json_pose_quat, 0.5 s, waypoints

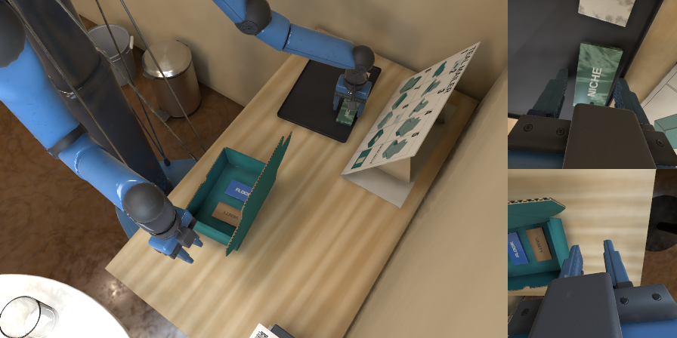R 378 -280 996, 26 0 -97, -1 -100 0, 32. L 547 371 824, 0 1 -100, 100 6 0, 66. Base. Camera 667 -453 1912, -24 41 -88, 90 44 -4
{"right": {"position": [0.378, -0.280, 0.996], "rotation": [0.001, 0.991, -0.006, 0.130], "gripper": 0.032}, "left": {"position": [0.547, 0.371, 0.824], "rotation": [0.001, -0.686, -0.727, -0.003], "gripper": 0.066}, "base": [0.000, 0.000, 0.000]}

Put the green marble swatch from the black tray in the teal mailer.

{"right": {"position": [0.379, -0.280, 0.996]}, "left": {"position": [0.528, 0.369, 0.820]}}
